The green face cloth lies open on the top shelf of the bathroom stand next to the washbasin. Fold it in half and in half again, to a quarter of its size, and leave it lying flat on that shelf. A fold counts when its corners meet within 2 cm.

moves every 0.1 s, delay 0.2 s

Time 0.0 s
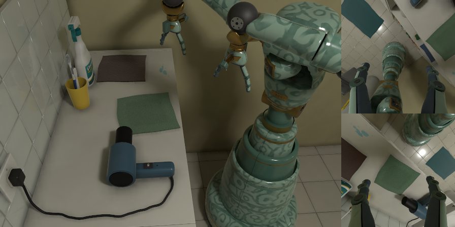C543 R504623465500600500575500434083t500451596i500549597e523590524 L541613404500600500425500566083t500550596i500451597e598581377

R502499501 L502499500
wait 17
R501501499500501501500t500501500i500499500 L500501501500501501500t500499500i500501500
R496507491499504503500t500508499i500489497 L495510506499504503500t500491499i500511497
R491514482498508505500t500512496i500488496 L490519511498508505500t500488496i500512496
R488520476497510507500t500511494i500489493 L485525514497511507500t500489494i500512493
R487522473497512508500t500509491i500488489 L483528516497512509500t500491492i500512490
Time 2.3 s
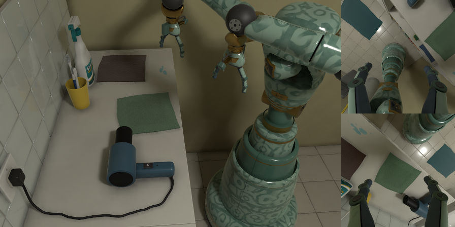C543 R502626462497600499572501431075t500456596i500542597e523590523 L539616405497600499428499569075t500544596i500458596e597582377

R486523471497513508500t500513491i500490491 L482531518497513509500t500487491i500511491
R485524469497514508500t500511494i500490495 L481532518496513509500i500510495
R484526468496514509500t500508497i500497498 L480534519496514510500t500493497i500503498
R484527468496514509500t500505499i500495500 L480534519496515510500t500495499i500504499
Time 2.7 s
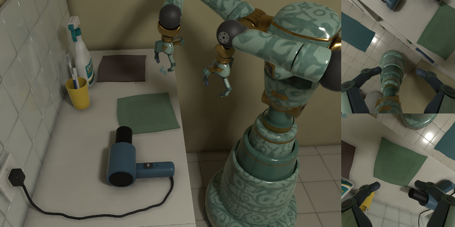C543 R495636450486599497558506419044t500472586i500527586e518584514 L531629412485599496442494581044t500528587i500473586e591588378

R484526468496514509500i500497500 L480534519496514510500
R484525469497514509500 L481533518497514510500
R485524471497514509500 L482531518497513509500
R487523472497513508500e489514460 L483529517497512509500
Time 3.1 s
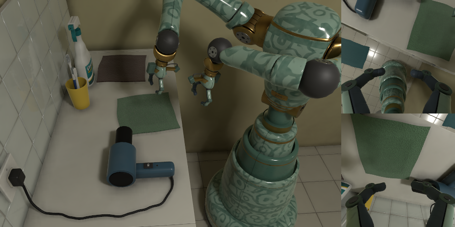C543 R487647436472596496539507408033t500478585i500522585e513579496 L521644420470595495462493592034t500522584i500478585e584595382

R488520475497511507500e488522470 L484526515497511508500
R490517479497510506500e491520474 L487522512497510506500
R495510487 L493513507498506504500
hold
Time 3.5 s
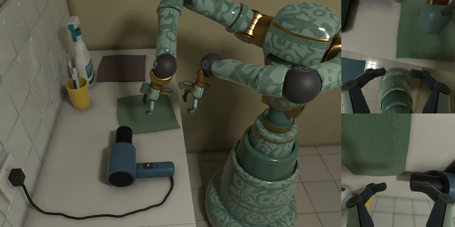C543 R481657424461592498521507402032t500479585i500522585e509583479 L513657427458591497480493598033t500522584i500478584e578603387

hold
hold
hold
hold
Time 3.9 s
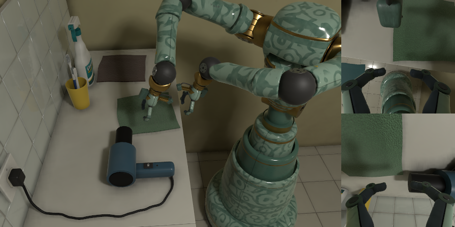C543 R480659422459591498518506402032t500479585i500522585e508586475 L512659428456590498483494598033t500522584i500478584e577605388

R502498501 L502499500
R502497501 L503498500
R502498501500501501500
hold
R502499500500500500500
hold
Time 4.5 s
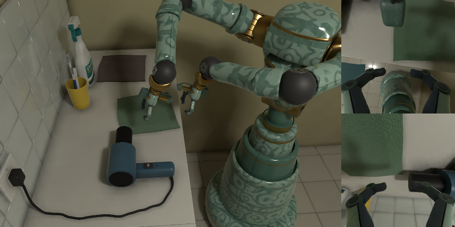C543 R480659422459591499517506402032t500479585i500522585e508586475 L512659428456590498483494598033t500522584i500478584e577605388

R499504500 L499505500
R496515500 L496515499
R493524500 L492524499
R490528500 L490528499
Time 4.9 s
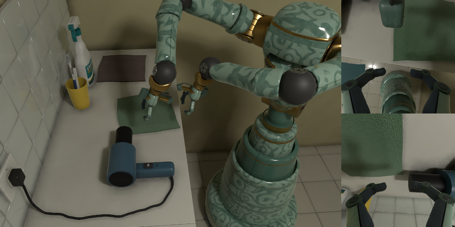C543 R480660422459591499517506402032t500479585i500522585e508586475 L512660428456590498483494598033t500522584i500478584e577606388

R490528500500499500500 L489528499501499500500
R491526500 L490526499
R493518500 L493518500
R498508500 L497508501
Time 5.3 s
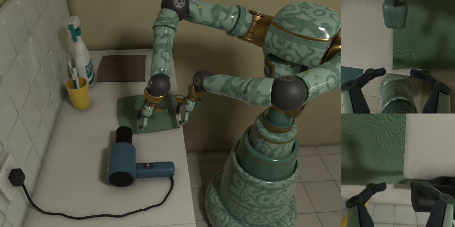C543 R475671421459591498518506402032t500479585i500522585e506593470 L507671427456590498483494598033t500522584i500478584e574614392

R501501500
L502499500
hold
R500501501 L501502500
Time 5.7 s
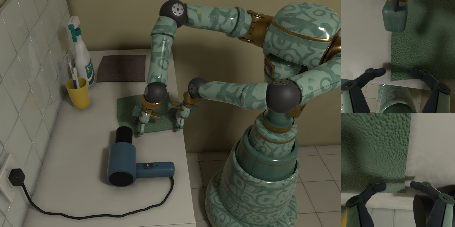C543 R473676421459591498518506402032t500479585i500522585e505596468 L505676428456590498482493598033t500522584i500478584e573618394

R497506501 L499506500
R496508501 L498507500499501501500
R498507500 L499504500
R499505500 L500503500
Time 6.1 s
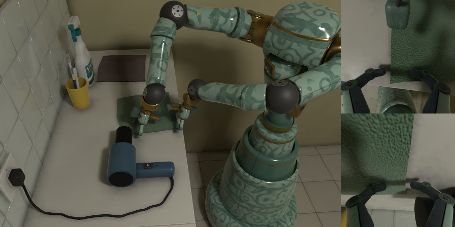C543 R472678421459591498518506402032t500479585i500522585e505597468 L504678427456590498483493598033t500522584i500478584e573619395

L500503500
R500504501t500500501 L499502499
hold
R500504501t500500502 L500502500
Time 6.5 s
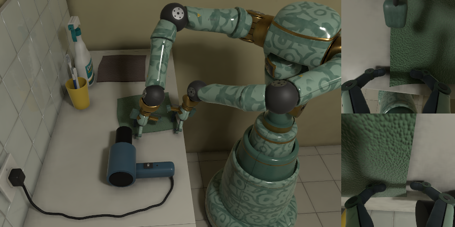C543 R471679421459591498518506402032t500478583i500521584e505599467 L503679427455589498483494598032t500522584i500478584e572620396

R500505501 L500503500i500500502
Ri500501503
Rt500500503 L499503500
L499504500t500500502i500499503
Ri500502504
Rt500499504
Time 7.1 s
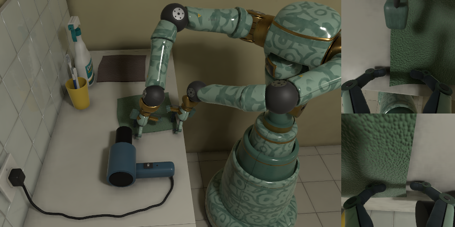C543 R471680421459591498518506402031t500478583i500521583e505599467 L503680427455589498483494598031t500521583i500479583e572620396

Lt500501503i500498504
R499505501
Ri500503504
hold
Rt500504501i500496502 Lt500496501i500504502
Ri500495501 Li500504501
R500505502t500499501 Lt500497500i500504501
Rt500498501i500496501 Lt500502501i500504501
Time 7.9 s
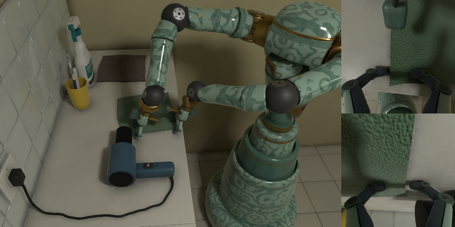C543 R471679421459591498518506402031t500478584i500520584e505599467 L503679427455589498483494598030t500521584i500480584e572620396

Ri500496501 Li500504501
Ri500496501
Li500504502
R500505503i500496502
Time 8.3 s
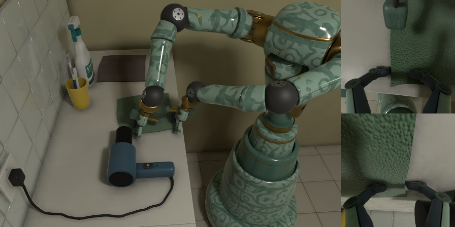C543 R471680421459591498518506402026t500479583i500516583e505599467 L503680427455589498483494598026t500520583i500484583e572620396

hold
Rt500503501i500497500 L500504502t500497501i500503500
Rt500510498i500489495 L500505502t500490498i500511495
Rt500515495i500482489 Lt500485494i500518489
Rt500515494i500481487 Lt500485494i500519488
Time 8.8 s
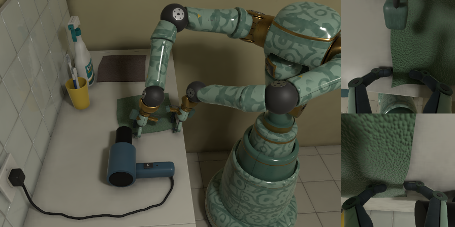C543 R471680421459591498518506402022t500480582i500513583e505599467 L503680427455589498483494598022t500519583i500486583e572620396

Rt500513496i500482490 Li500517491
Rt500509499i500490497 Lt500491499i500510498
Ri500489497 L501503499i500510499
R501503500t500510498i500488495 Lt500491498
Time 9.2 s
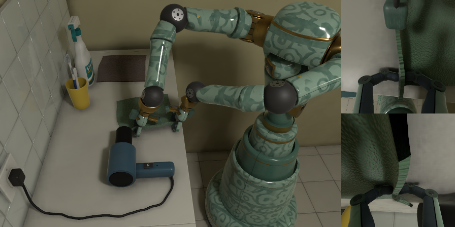C543 R471680422459591498518506402001t500490578i500502577e505599467 L502680428455589498484494598001t500510578i500498576e572621396

Rt500511496i500487493 Lt500490497i500512496
Ri500486492 L500504499t500489496i500513495
R501503500500501500500t500511496i500487493 L500503499t500490496i500513495
R501500500t500510497 L500500499500499499500t500490497i500512496
R500496501i500487494 L500496500500499500500
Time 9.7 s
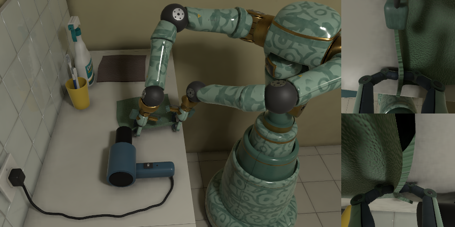C543 R471680422459591498518506402001t500491580i500502579e505599467 L503680428455589498483494598001t500509580i500497578e572621396

R500490502500500499500t500510496i500487493 L500491502501500501500t500490495i500513494
R501483503t500511494i500486491 L501484502501501503500t500489493i500514492
R503477502500500499500t500510494i500487491 L502478502502502504500t500490493i500512492
R504473500t500507497i500491496 L502473500502502505500t500492496i500508496
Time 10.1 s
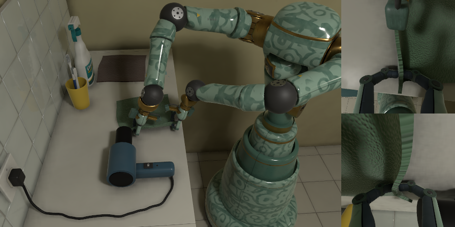C543 R470678422460591499517506402001t500491583i500503582e505598468 L502678428455589499483493598000t500508583i500498582e572620396

R502470497501500499500t500505498i500493497 L503470498502502505500t500494497i500506498
R502470495t500506497i500492496 L503470495502501505500i500507497
R503472494500500499500 L503472494502501504500t500493495
R503476494500500499500 L503475494502502504500t500493495
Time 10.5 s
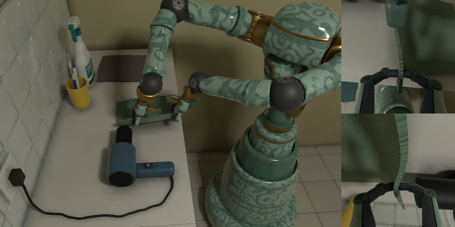C543 R471667421461592499517506402001t500491584i500503584e506592471 L502667428449586503486489598000t500508585i500498583e574614391

R502480496500500499500 L502480496502502503500
R502486498 L502487497501501502500
hold
L501498500
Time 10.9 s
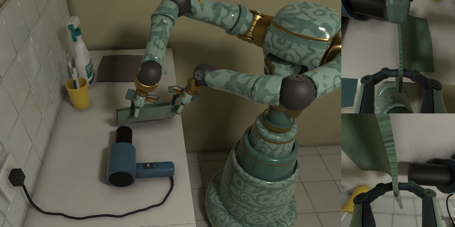C543 R471657419462593499517506402001t500491585i500503584e507588472 L502657425445583506489485598000t500508585i500498583e577609387

hold
hold
hold
R502499500 L502500500
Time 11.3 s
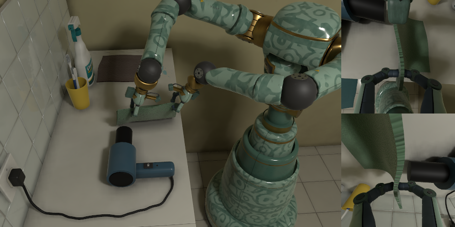C543 R471656419463593499517506402001t500491585i500503584e508588473 L502655425444583507490485598000t500508585i500498583e578608387

L502500501
L502500501
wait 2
R501500503499500499500 L501500503501500501500
R500501506498499499500 L500501507502501502500
R499504511496498499500 L499504512502502503500
R498507514494497498500 L497507517503503504500
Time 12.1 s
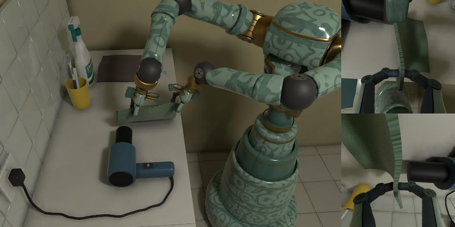C543 R471656419463593499517506402001t500491585i500503584e508588473 L502656426444582507490485598000t500508585i500498583e577608387

R496511518492497497500 L496511521504504505500
R495515521491497497500 L495515524504504506500
R495517523490496496500 L494517526505504507500
R495519524491496496500 L494518527505505507500
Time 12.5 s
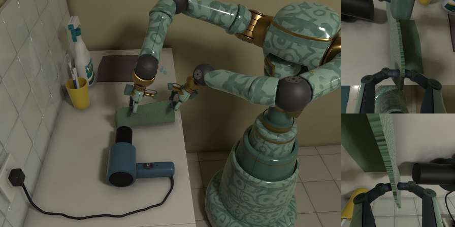C543 R469659425466594490521497402001t500491585i500503584e506590482 L500659432440579513495480598000t500508585i500498583e576612389

R495520523 L495519527505505507500
R495520522501500499500 L495519525505505507500
R496519518506502500500 L496519521504504506500
R497518515509503501500 L497518517503503504500
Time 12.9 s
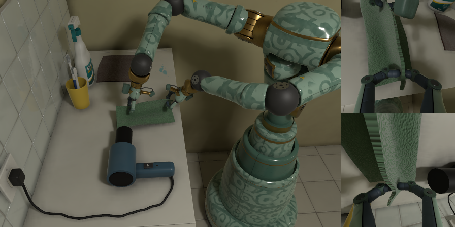C543 R467668435472593477525484404001t500491585i500503584e505598494 L497667444434571523504473596000t500508585i500498583e573621395

R499514511508503501500 L498514512502502503500
R500510507506502501500 L499510508501502502500
R501505504 L501505504
R501501502501500500500
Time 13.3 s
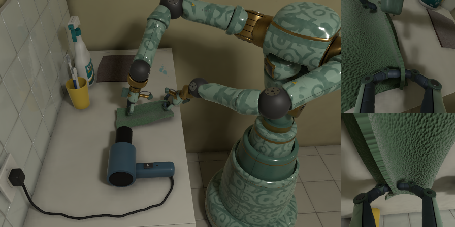C543 R465676441471595488522494403001t500491585i500503584e505600492 L495675452430565530511469594000t500508585i500498583e572629400

hold
hold
R501499502 L501499502
R501499503t500502498i500498498 L501499503t500498497i500501499
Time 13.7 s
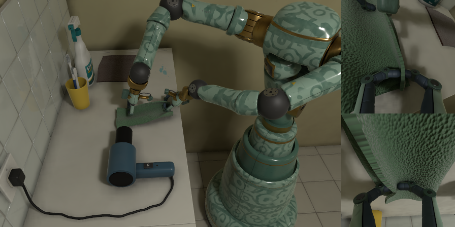C543 R464677442471595491521497402001t500491585i500503584e504600491 L495676453430565531512468594000t500508585i500498583e572630402

R501500504t500494500i500509500 L501499504t500506500i500489502
R501500504t500488500i500517501 L501498504t500513500i500482502
R501499504t500488500i500518501 L501498503t500513500i500481502
R501498504i500516501 L501498503t500508500i500483501
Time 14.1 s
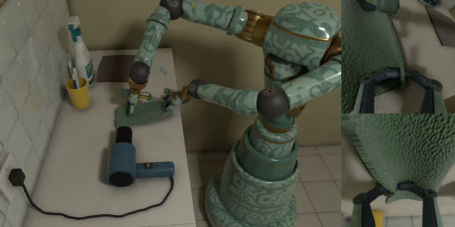C543 R464678443471595491521497402004t500490584i500505583e504600492 L494676454430565531512468594003t500510585i500496583e572630402

R501499504i500511500 L501499503i500487500
R501499504i500508500 L501499503i500490500
R501498504 L501499503e500505504
R501497504t500501500i500502500 L501498503e501508503
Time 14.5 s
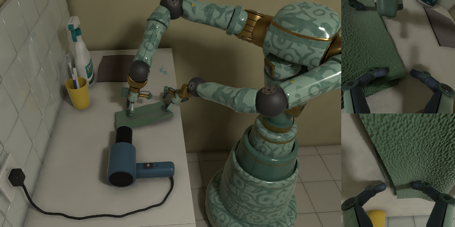C543 R464678445471595491521497402034t500478584i500523584e505600493 L494676456430565530512468594032t500522585i500479584e571630404

R501495503i500498500 L501496503i500497501e501506503
R501493503i500496500 L501493503i500499501e500503502
R501488503i500495500 L501487504i500500501
R501482502500499500500 L503482501500500500500i500504500
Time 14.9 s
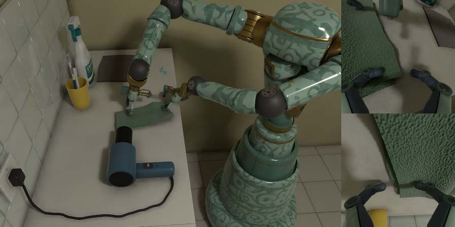C543 R463677446471595491521497402037t500478584i500526584e505600495 L494675457430565530512469594038t500522585i500474584e572632404

R502479501502492500500 L511478492498498496500i500505500
R503479501504484499500 L520476481497497492500
R509480500505479499500 L527475473496497489500i500503500
R515482500506476499500 L531475470495496487500
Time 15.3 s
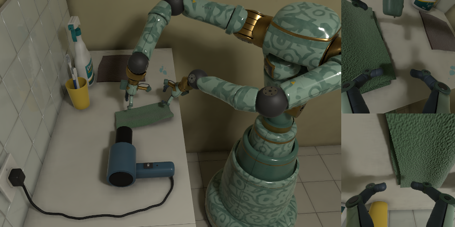C543 R463670447471595490526498403032t500479584i500522584e506599498 L495668456432567529510469595035t500522585i500476585e571629402

R522487500506473499500 L535475467494495486500
R527492500506472499500 L537476464494495486500
R530495499507471499500 L538479461494496485500
R531498499507471498500 L539481460494496485500
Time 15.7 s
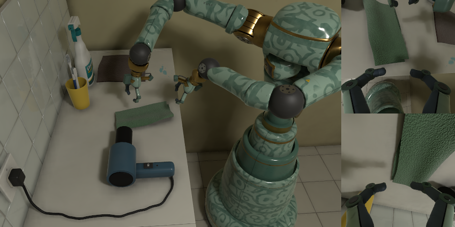C543 R469663447477597489558504419032t500479584i500522584e508597503 L508658443444580520499475597033t500522585i500478585e576618389

R531499499507470498500 L540482460494495485500
R531499499507470499500 L539485461494495485500
R531500499507471499500 L537487463494496486500
R530500499507472498500 L535489465495496487500
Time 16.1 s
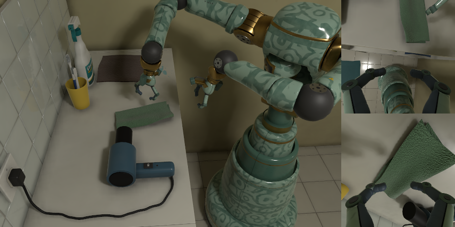C543 R481663447484598490587510452032t500479584i500522584e509598506 L525650426462592509488486598032t500522585i500479585e586608377

R528500500506473499500e499499496 L532491468495496488500
R527500500506475499500e499498498 L528492472496497490500
R524500500505478499500e499496494 L517495484498498494500
R521500499505481499500e498495493
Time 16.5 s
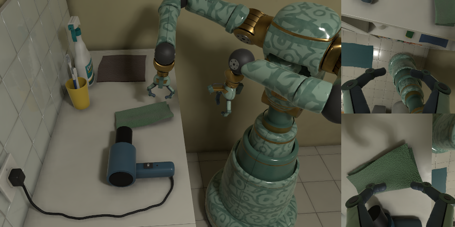C543 R494663446489599494599511494032t500479584i500522584e510597507 L540645410481598499480497598032t500522585i500479585e596603369

R513499499503488499500e498497494
R505499500e499498497
hold
hold
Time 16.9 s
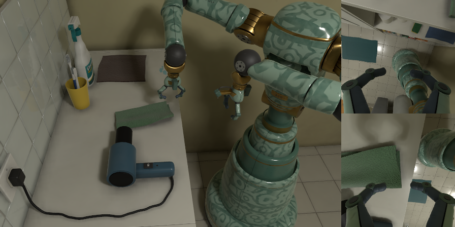C543 R502663446491600498597509522032t500479584i500522584e509596505 L544644406486599497478499598032t500522585i500479585e599601368

R498507502
R496515503500499501500
R496520502500497501500
R496522502500497500500
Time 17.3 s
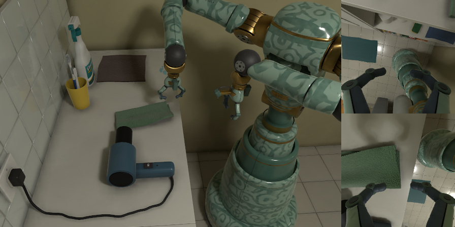C543 R502665446492600498597508522032t500479584i500522584e509596505 L544644406486599497478499598032t500522585i500479585e599601368

R497521501500498500500
R499518500499498500500
R500510500
hold
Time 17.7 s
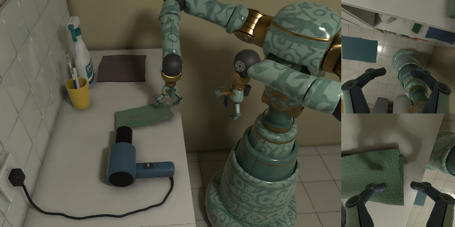C543 R499674447491600498596509525032t500479584i500522584e507598501 L544644406486599497478499598032t500522585i500479585e599601368

hold
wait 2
R501500500
R501504500
R500506500501499501500
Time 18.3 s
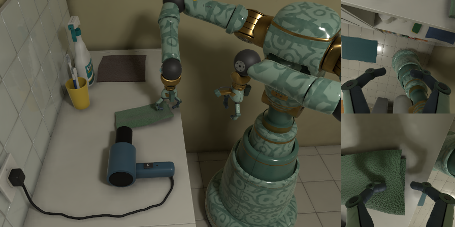C543 R499677447492600497596509526032t500479584i500522584e507599501 L544644406486599497478499598032t500522585i500479585e599601368

hold
hold
Rt500499501
R501501501
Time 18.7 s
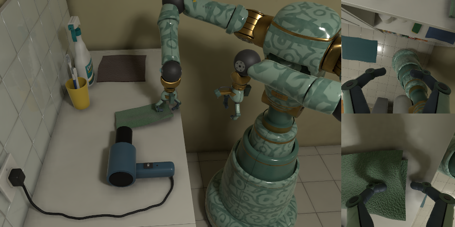C543 R499679447491600498596509527031t500479584i500522584e506599499 L544644406486599497478499598032t500522585i500479585e599601368

R501502501t500498501
R501502500
R501502500t500498502
R501502501t500497503
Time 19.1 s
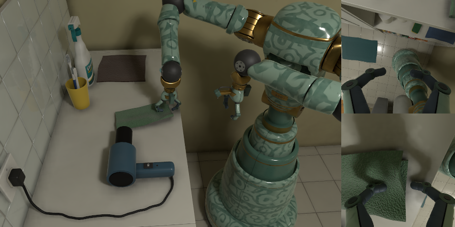C543 R499679447491600498596510527031t500479583i500522584e506599499 L544644406486599497478499598032t500522585i500479585e599601368

R502502501
hold
R501502501t500496504
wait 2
Rt500502503i500495500
R500503500t500503502
R500503500
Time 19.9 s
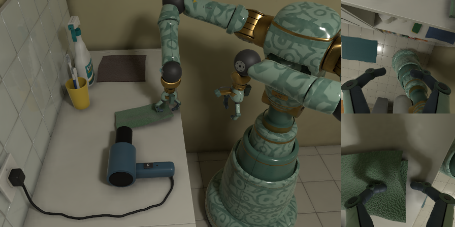C543 R499679447490600498596510527031t500480583i500522584e506599499 L544644406486599497478499598032t500522585i500479585e599601368

R500502500t500499502i500495501
R500502500t500496502
R499502500i500495500
R498503500i500495500
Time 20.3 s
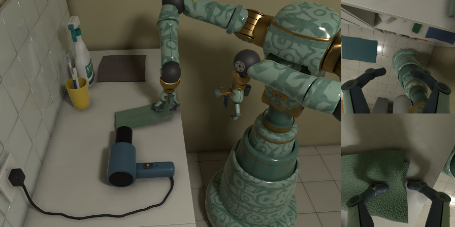C543 R498679446490600498596510527023t500483582i500517585e506599498 L544644406486599497478499598032t500522585i500479585e599601368

R498503500i500495500
R498502500i500495500
R498503500i500495500
R498503500i500495500
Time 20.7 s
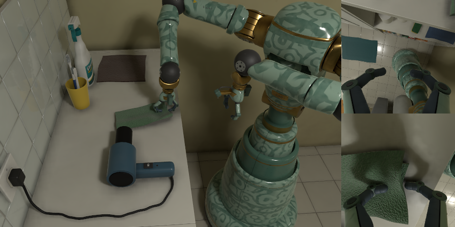C543 R497680446491600498596510527021t500481581i500513584e506599498 L544644406486599497478499598032t500522585i500479585e599601368

Ri500497500
R499503500t500507501i500490495
Rt500514496i500482486
Rt500518492i500477479
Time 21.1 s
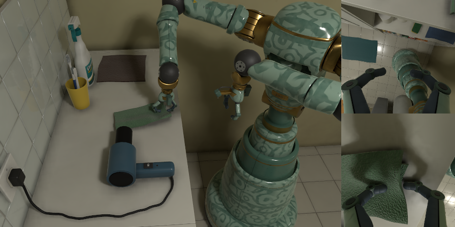C543 R496680446491600498596510527021t500480581i500512585e506599497 L544644406486599497478499598032t500522585i500479585e599601368

Rt500515494i500481485
Rt500511498i500484490
Rt500511498
Rt500512496i500482487
